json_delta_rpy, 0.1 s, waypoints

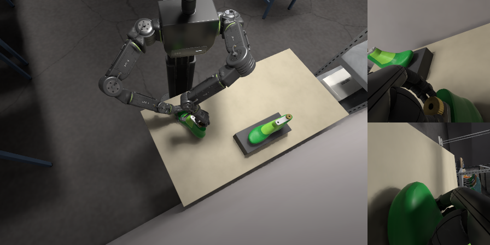R 357 -67 29, 44 37 -82, -56 83 7, 81, tips 11 -10 103, 17 89 104, 3 88 105, -11 84 102, -23 82 89. L 479 8 163, 0 0 -100, -52 -85 0, 23, tips 13 -22 104, 20 -57 105, 5 -58 105, -8 -33 53, -17 -33 48. Base. Camera 811 -182 1099, -35 9 -93, 18 98 3

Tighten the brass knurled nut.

{"right": {"position": {"x": 0.8, "y": -0.5, "z": -2.4}, "rotation": {"roll": 0.4, "pitch": -0.5, "yaw": -0.3}, "grip": 0.85, "thumb": {"thumb_x": 3.1, "thumb_y": 17.1, "thumb_z": 3.6}, "index": {"index_x": -0.1, "index_y": -11.4, "index_z": 3.1}, "middle": {"middle_x": 0.0, "middle_y": -5.0, "middle_z": 0.0}, "ring": {"ring_x": 0.2, "ring_y": -2.2, "ring_z": 0.5}, "little": {"little_x": 0.1, "little_y": 1.0, "little_z": -0.1}}, "left": {"position": {"x": 0.1, "y": 0.3, "z": 0.3}, "rotation": {"roll": 0.1, "pitch": 0.1, "yaw": -34.3}, "grip": 0.10, "thumb": {"thumb_x": 0.4, "thumb_y": -15.5, "thumb_z": -4.4}, "index": {"index_x": -1.4, "index_y": 7.6, "index_z": -1.9}, "middle": {"middle_x": -0.2, "middle_y": 10.5, "middle_z": -3.8}, "ring": {"ring_x": 0.1, "ring_y": 0.0, "ring_z": -2.6}, "little": {"little_x": 0.2, "little_y": 0.0, "little_z": -2.6}}, "base": {"forward": 0.1, "left": 0.0, "turn_left": 0.0}}
